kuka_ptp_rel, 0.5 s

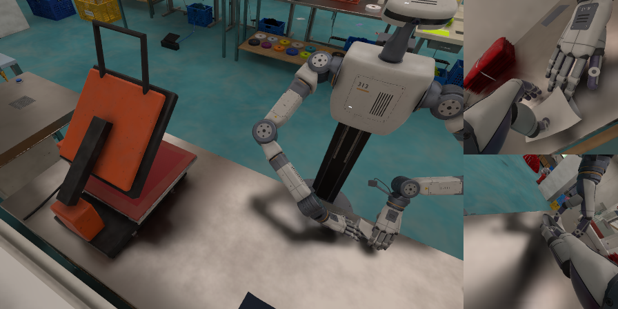R joints 55 18 -93 77 107 -41 -82, 438 76 722, 8 21 -97, -44 89 16, 29, tips 55 104 75, 27 143 97, 4 153 102, -17 145 97, -40 123 85. L joints 10 57 -56 129 -2 -66 73, 386 209 765, 7 0 -100, -100 1 -7, 57, tips 14 -26 123, 21 -98 126, 4 -98 126, -12 -99 122, -28 -99 105. Torso joints 704. Base. Camera 1077 -57 1712, -60 -33 -73, -50 87 2

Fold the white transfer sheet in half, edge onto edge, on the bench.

R: PTP_REL {A1 0.39, A2 1.82, A3 0.88, A4 0.88, A5 0.72, A6 -1.25, A7 -0.94}
R: GRIP(26.2)
L: PTP_REL {A1 -0.01, A2 -0.01, A3 -0.01, A4 0.04, A5 -0.03, A6 -0.06, A7 0.00}
